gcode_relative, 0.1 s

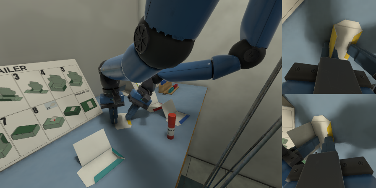R 486 -20 15, 36 43 -83, -52 -64 -57, 0. L 521 36 14, 0 0 -100, -64 -77 0, 4. Base. Camera 131 363 321, 55 -75 -35, -81 -59 -2

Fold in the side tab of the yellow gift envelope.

T1 G91 G1 X-0.3 Y-0.4 Z3.9 A0.0 B0.0 C0.0 S5.0
T2 G91 G1 X0.0 Y0.0 Z0.0 A0.0 B0.0 C0.0 S0.0
